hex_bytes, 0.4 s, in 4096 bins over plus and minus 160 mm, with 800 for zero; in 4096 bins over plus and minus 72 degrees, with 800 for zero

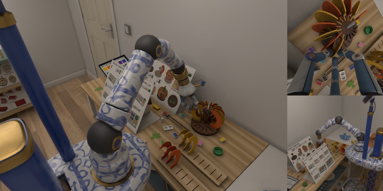R 231 702 805, 35 91 -22, -55 1 -84, 14, tips 0 -15 146, 13 7 146, -13 8 146. Base. Camera 821, -4 60 80, 100 6 0

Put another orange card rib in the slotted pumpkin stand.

8F48106047FE800806E60800800800800800800800800800800800800
